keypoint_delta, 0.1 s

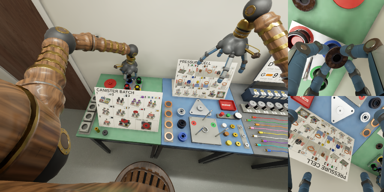R 424 485 539, 0 100 0, -95 0 31, 195, tips 0 -110 179, 109 0 179, 0 109 179, -109 0 179. L -134 786 746, -20 98 10, -88 -22 41, 37, tips 0 25 174, 29 -5 179, -4 -32 178, -36 5 180. Base. Camera 1719, 0 82 57, 100 0 0

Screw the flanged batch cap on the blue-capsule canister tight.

R499499498t500500500i500500500m500500500r500500500 L501496501517506488495497500t500500498i497496498m496499499r498502500
